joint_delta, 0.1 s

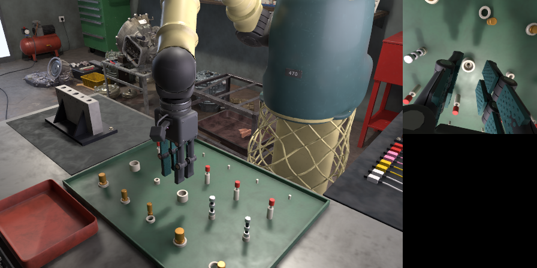R joints 131 2 25 84 -25 -53 40, 838 -38 100, 0 -1 -100, -16 -99 1, 30. Torso joints 582. Camera 1322 344 522, -74 -48 -48, -55 84 0

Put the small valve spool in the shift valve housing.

R482464512465516494513500
